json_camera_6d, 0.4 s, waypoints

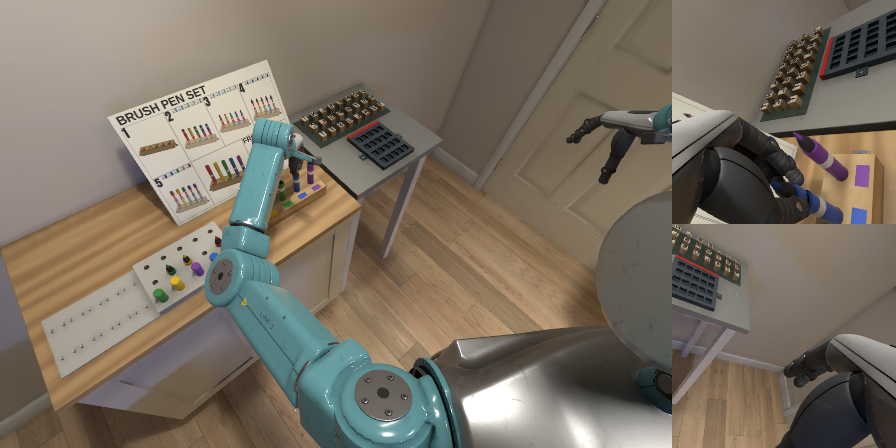R 531 -140 667, -6 56 83, -10 -83 55, 96, tips 15 -12 123, 21 106 124, 4 106 125. L -107 -147 837, -5 54 84, -8 84 -54, 10, tips 16 -34 124, 24 -58 126, 6 -60 125. Base. Camera 742, 6 -56 -82
{"right": {"position": [0.531, -0.140, 0.667], "rotation": [-0.993, 0.054, -0.107, -0.104, -0.827, 0.553], "gripper": 0.096, "thumb": [0.015, -0.012, 0.123], "index": [0.021, 0.106, 0.124], "middle": [0.004, 0.106, 0.125]}, "left": {"position": [-0.107, -0.147, 0.837], "rotation": [0.996, 0.089, -0.004, -0.076, 0.836, -0.544], "gripper": 0.010, "thumb": [0.016, -0.034, 0.124], "index": [0.024, -0.058, 0.126], "middle": [0.006, -0.060, 0.125]}, "base": [0.000, 0.000, 0.000]}

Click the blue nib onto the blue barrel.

{"right": {"position": [0.531, -0.140, 0.667], "rotation": [-0.993, 0.054, -0.107, -0.104, -0.827, 0.553], "gripper": 0.096, "thumb": [0.015, -0.012, 0.123], "index": [0.021, 0.106, 0.124], "middle": [0.004, 0.106, 0.125]}, "left": {"position": [-0.108, -0.141, 0.846], "rotation": [0.996, 0.089, -0.003, -0.076, 0.836, -0.544], "gripper": 0.000, "thumb": [0.017, -0.046, 0.120], "index": [0.022, -0.050, 0.123], "middle": [0.006, -0.053, 0.122]}, "base": [0.000, 0.000, 0.000]}
